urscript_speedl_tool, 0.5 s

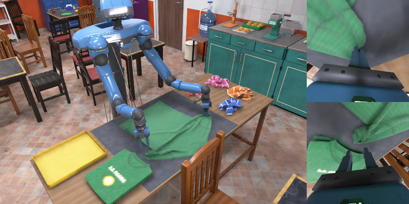R -93 1072 1093, 14 97 -20, 99 -13 2, 37. L 390 1156 1512, 9 99 -11, 17 9 98, 4. Base. Camera 1981, -2 56 83, 100 3 0

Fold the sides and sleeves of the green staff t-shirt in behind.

speedl(in_tool([0.101, -0.030, -0.122, -0.01, -0.21, -0.44]), a=5) # right
rq_move(135) # right
speedl(in_tool([0.000, 0.000, 0.000, 0.00, 0.00, 0.00]), a=5) # left
rq_move(251) # left
set_base([0.000, 0.000, 0.000])
